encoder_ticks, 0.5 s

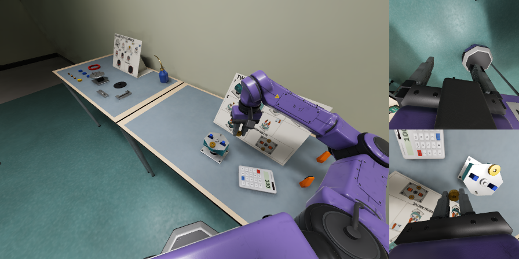R joints 80 71 118 119 43 138 -168, 423 -294 959, -1 -1 -100, 28 96 -1, 25. L joints 165 82 44 98 -7 -160 85, 399 481 1075, 0 0 -100, 0 -100 0, 94. Torso joints 659. Base. Head -15 48. Camera 126 -20 1373, 65 -17 -74, -26 -97 0
2954,2851,3386,3402,2539,3618,140,25,3922,2984,2551,3165,1970,231,3021,94,659,0,0,2048,1877,2595

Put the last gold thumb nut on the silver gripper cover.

3065,2705,3246,3291,2573,3547,120,0,3894,2987,2584,3165,1986,211,3041,94,658,0,0,2048,1878,2595
